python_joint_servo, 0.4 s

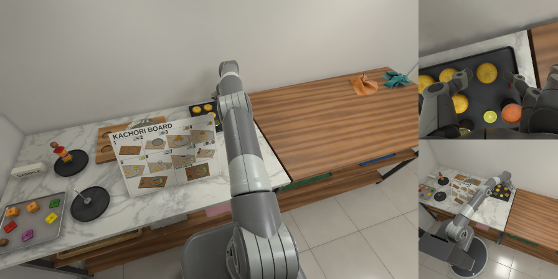R joints 9 76 -18 35 4 60 70, 893 -220 56, 33 -9 -94, -29 -96 -1, 67, tips 0 -47 176, 30 125 157, 0 44 178, -30 121 160. Torso joints 802. Base. Camera 14 135 827, 61 -18 -77, -28 -96 0
arm.servo_j([0.163, 1.319, -0.313, 0.613, 0.077, 1.042, 1.215])
arm.gripper.move(0.067)
arm.move_thumb(0.000, -0.047, 0.176)
arm.move_index(0.030, 0.125, 0.157)
arm.move_middle(0.000, 0.044, 0.178)
arm.move_ring(-0.030, 0.121, 0.160)
torso.move(0.802)
base.move(0.000, 0.000, 0.000)

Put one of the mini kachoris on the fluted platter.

arm.servo_j([0.162, 1.345, -0.308, 0.614, 0.087, 1.009, 1.227])
arm.gripper.move(0.068)
arm.move_middle(0.000, 0.045, 0.178)
arm.move_ring(-0.030, 0.126, 0.156)
